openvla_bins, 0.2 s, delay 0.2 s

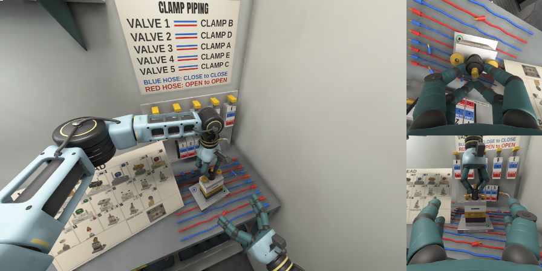R 112 235 448, -51 -59 63, 86 -32 40, 112, tips 19 -66 131, 19 66 131, -19 66 131, -19 -66 131. L 21 131 562, 0 78 62, -74 42 -53, 24, tips 19 21 131, 19 -19 131, -19 -6 130, -19 5 130. Base. Camera 1474, 0 -78 -62

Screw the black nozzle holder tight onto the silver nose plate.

128 128 128 128 128 128 255 128 128 128 128 128 128 128 128 128 128 128 128 128 128 128 128 128 128 71 129 132 128 128 125 128 128 125 128 128 132 128 128 128 128
